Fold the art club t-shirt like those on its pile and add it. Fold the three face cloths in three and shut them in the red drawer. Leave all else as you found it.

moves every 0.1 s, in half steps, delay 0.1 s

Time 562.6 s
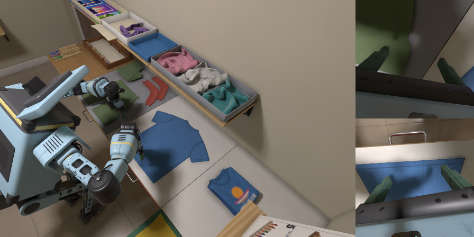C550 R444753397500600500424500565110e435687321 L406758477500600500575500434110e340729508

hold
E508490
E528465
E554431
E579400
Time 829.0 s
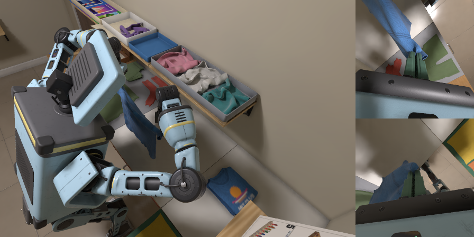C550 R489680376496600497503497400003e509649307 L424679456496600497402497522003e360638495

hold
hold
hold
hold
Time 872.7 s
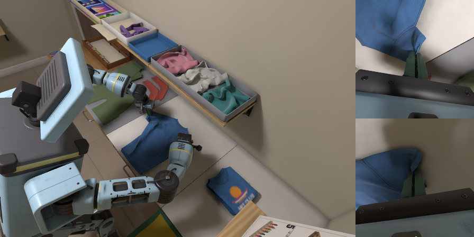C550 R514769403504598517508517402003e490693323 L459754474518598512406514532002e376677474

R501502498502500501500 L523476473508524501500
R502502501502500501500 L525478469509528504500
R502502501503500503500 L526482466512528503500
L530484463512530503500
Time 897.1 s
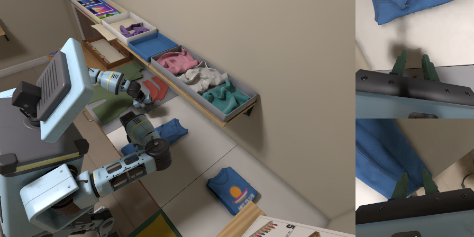C550 R455748400520597484526479406031e484673346 L461752476539592503409539486034e365680480

R538500513520528505500 L510504483492488499500
R540502514519528506500 L511508481489490500500
R541502516519526506500 L514504480489490500500
R541502516519526506500 L513504482492488499500
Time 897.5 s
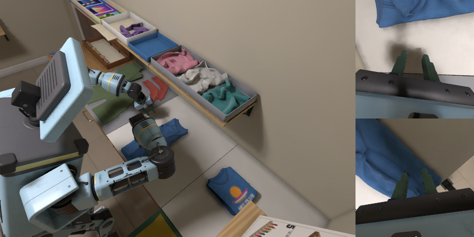C550 R463749403513599495507494400031e488674338 L463753473540592500411539476034e367681478

R541502516519526506504 L513502482492488499500
R542500519520526505500 L514502480492490499500e516500494
R539502520520526505500 L515504481490488498500e516500494
R537504521519526506500 L517502481490488498500
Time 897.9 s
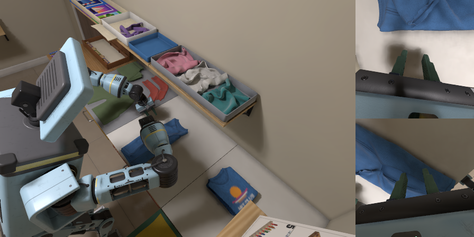C550 R472749407509599507487509401035e490677331 L466754468541591498414538466034e370682477

R536502523519526506505 L515502482491490500506
R531502523518524508500 L513504482491492500500
R531504525516522509500e502508490 L512506483494492499500
R531506525513522510500 L512506483494492499500
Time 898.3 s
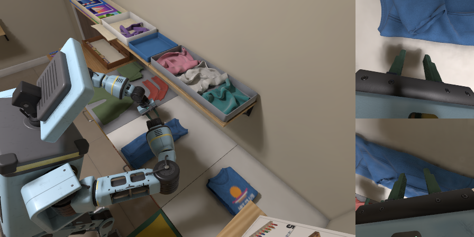C550 R480750412506598520468521408040e492680327 L469755464541591495417535457040e372683475

R531506525512520512500 L515504482494492499500
R531508523512520512500 L514502484492492499500
R529510524512520512500 L514504484494494499500
R529510524513518510500 L514506484494494499500
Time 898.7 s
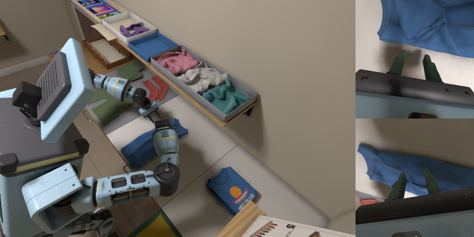C550 R487751417501596528452525416040e492683326 L472756461542590492420533450040e375685474

R527512523513518510500 L515504482494494499500
R526512520511518509500 L511504485494494499500
R521512521511518509500 L510502487494494499500
R520510520509516509500 L509502491496496500500
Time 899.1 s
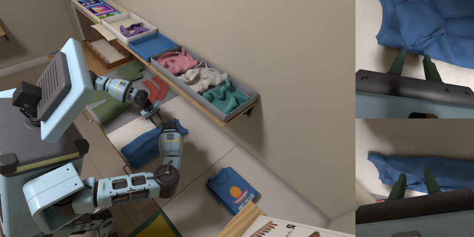C550 R493754422498593536438528426040e491687326 L475757457543590490423531445040e377687472

R519512517507512508500 L509502491496496500500
R517508516508512506500 L508504493496496500500
R512508512506510505500 L506502492496496500500
R510506511506508505500 L506500492
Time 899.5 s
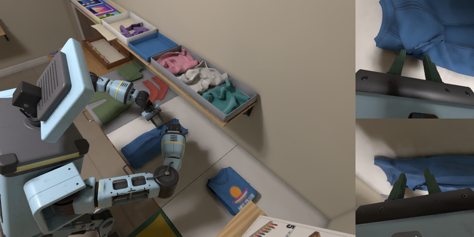C550 R497756426497590543429528436040e490691327 L477757455543589488425529441040e379688470

R508506510505506504500e498500505 L505500494498498499500
hold
hold
R501500498 L500502500
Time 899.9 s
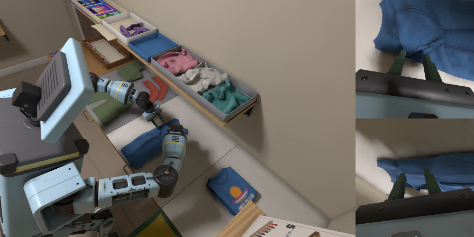C550 R498757428496589546426528439040e489691328 L478757454544589488426528439040e380688470

R503500499
hold
B502500500
B510500500
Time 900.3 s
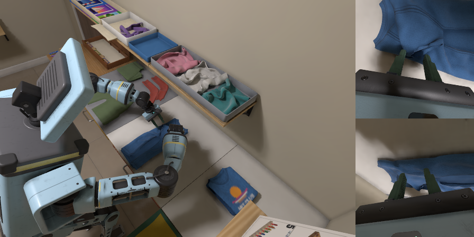C550 R499757428496589546426528439040e489691328 L478757454544589488426528439040e380688470

B525500500
B539500500
B546500501
B545500501
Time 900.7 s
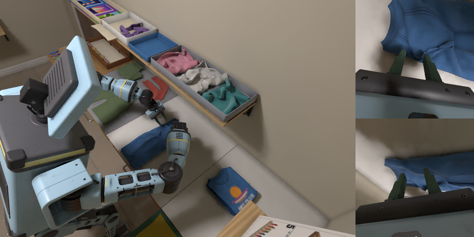C550 R506757433497589546426528439040e497691334 L485757460544589488426529439040e387688476

B535500500
B518500500
hold
hold
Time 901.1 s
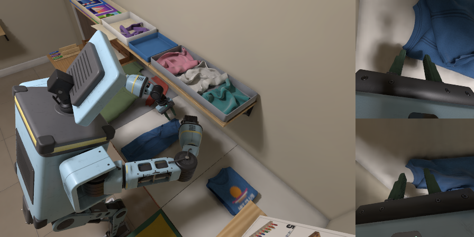C550 R518758444496589545426528439040e509691344 L497758470543589487426528439040e399688486

hold
hold
hold
hold
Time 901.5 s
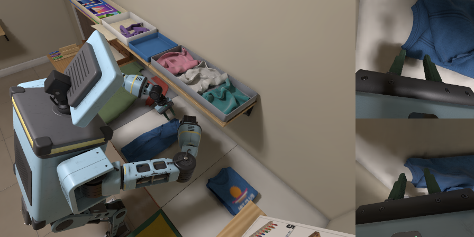C550 R517757443496589545426528439040e508691344 L496757469544589488426528439040e398688485

R498498499
hold
hold
R504506506497500503500 L508506506498500504500
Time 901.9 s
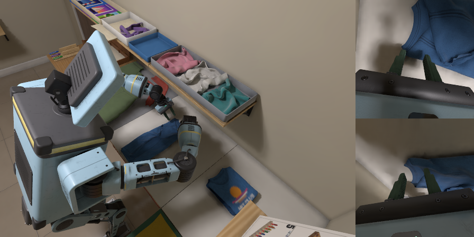C550 R517757443496589545426528439040e508691344 L496757470544589488426528439040e398688485

R508514510495500506508 L514512508496500505506
R509520513494500508500 L517518510495500506500
R511522514494500508500 L518520513494500508500
R511520514491500509500 L518518513491500509500
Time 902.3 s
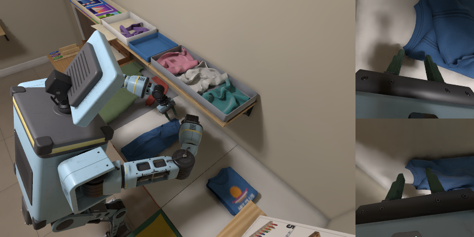C550 R519760445493590543425523438048e506693348 L498760471541590485425524438046e401691482

R508518510491500509500 L516520509491500509500
R506518511491500509500 L514520508492500512500
R505518509491500509500 L510518507492500512500
R504516506493500510500 L507516503491500509500
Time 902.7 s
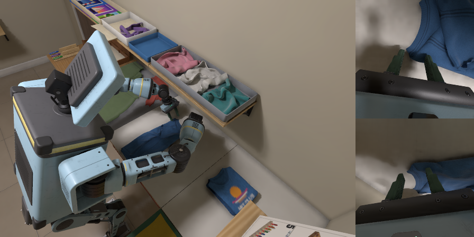C550 R520764448486592537424514437048e502695357 L502764474534592480423514437046e410694473

R501512503494500508500 L501514503495500506500
R499506502 L500508500498500504500
hold
hold
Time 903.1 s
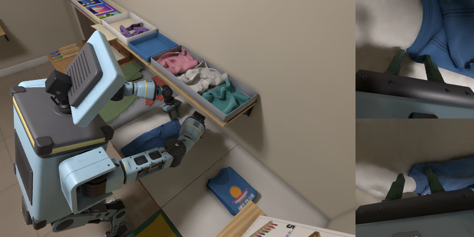C550 R521766449481592533423507436048e498697363 L503767474529593475423507437046e416696464

hold
hold
R499504502 L502504501
R499506502 L503506499
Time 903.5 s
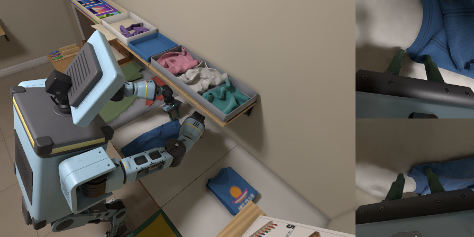C550 R521766449481592533423507436048e498697363 L503767474529593475423507437046e416696464

R498508504 L502508496
R498508504 L503508499
R498508504
R501508503
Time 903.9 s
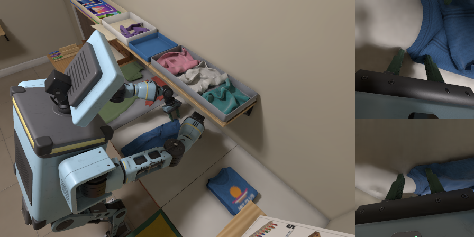C550 R520767449481592533423507436048e497697364 L503767474529593475423507437046e418696461

L500508500
R500508500
hold
hold
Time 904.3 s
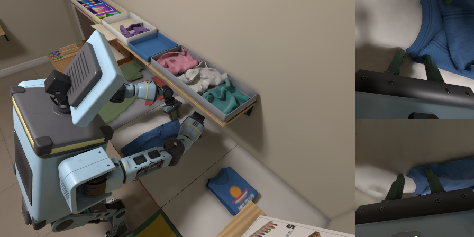C550 R520768449481592533423507436048e497697365 L503767474529593475423507437045e418696461

R500508500500500500494 L501508498500500500495
R498508499
R498508499501502498493 L498508499500500500494
R499508497 L496508498
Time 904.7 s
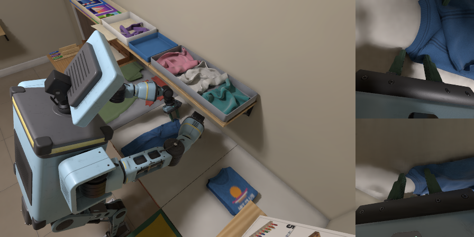C550 R520768449480592533423506436036e497697365 L503768473528593475423507437035e418696461

R497508497500500500494 L496508498501500498494
R497510497
R497510497498500499495 L498508499500498500494
R495510496 L497510497
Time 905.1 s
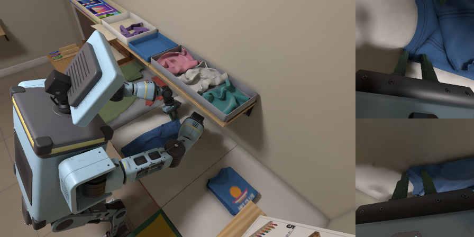C550 R519768449481592533423507437025e498698363 L502768473529592475423507437023e416696464

R497510497500500500494 L496508498502500501494
R497510497 L495510498
R497510497500500500493 L496510498500500500495
R497510497 L496510498
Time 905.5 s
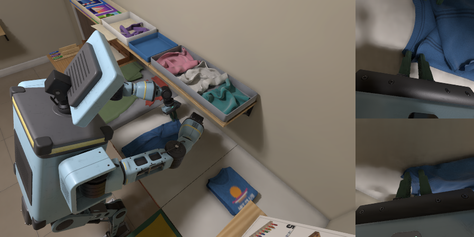C550 R518768448480592533423507437012e498698362 L502768472529593475423507437012e414697466

R497510497498500499497 L496510498500500500496
R495510496 L495510498
R497510497500500500495 L495510498
R495510496500500500500 L495510496502500501495
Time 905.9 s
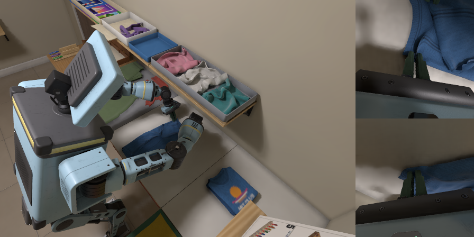C550 R518768448481592533423507437000e499698361 L501768472529592475423507437006e413697468

R498510495
hold
R499512497
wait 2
L498508499
hold
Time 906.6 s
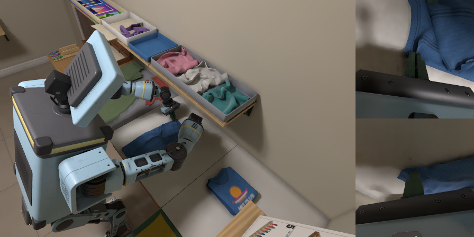C550 R517768448481592534423507437000e499698360 L501768471529592476423508437003e412697469

hold
R501496498499506502514
R502490496496514505527
R503486497496518505500
R503486497495520506533
